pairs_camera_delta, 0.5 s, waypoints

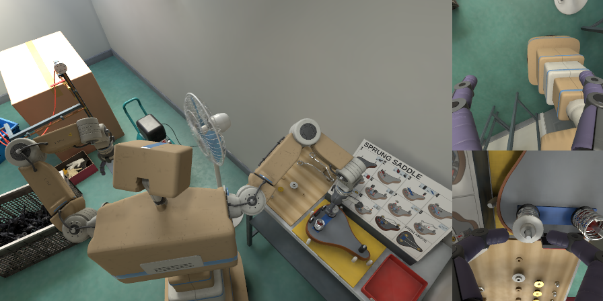R 464 246 1163, 7 63 77, -76 54 -37, 43, tips 0 -30 130, 0 30 131. L -464 88 1184, 6 63 77, 99 -14 3, 126, tips 0 75 146, 0 -74 147. Base. Camera 1203, -7 -63 -77

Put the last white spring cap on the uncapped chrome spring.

R: position x=-57 y=-57 z=+57 rotation rx=-0.3 ry=-2.2 rz=-2.5 grip=+3 thumb thumb_x=+0 thumb_y=-2 thumb_z=+0 index index_x=+0 index_y=+1 index_z=+0 | L: position x=-1 y=+0 z=+0 rotation rx=+0.0 ry=+0.0 rz=+0.0 | base forward=+0 left=+0 turn_left=+0.0
